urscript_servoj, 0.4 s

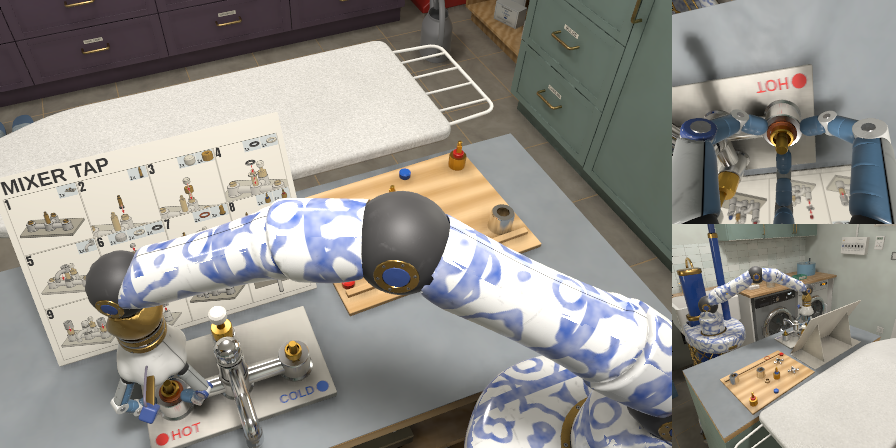R joints -56 56 6 61 -6 64 12, 369 520 50, 0 0 -100, 64 77 0, 39, tips 0 -28 133, 23 14 132, -23 13 132. Torso joints 532. Base. Camera -121 432 853, 64 -22 -73, -35 -94 -3
servoj([-0.9803, 0.9728, 0.1126, 1.0598, -0.1072, 1.1115, 0.2122])
rq_move(185)
set_thumb([0.000, -0.028, 0.133])
set_index([0.023, 0.014, 0.132])
set_middle([-0.023, 0.013, 0.132])
set_torso([0.532])
set_base([0.000, 0.000, 0.0000])

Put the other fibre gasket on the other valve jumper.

servoj([-0.9795, 0.9521, 0.1142, 1.0535, -0.1059, 1.1382, 0.2112])
set_index([0.024, 0.014, 0.132])
set_middle([-0.024, 0.013, 0.132])
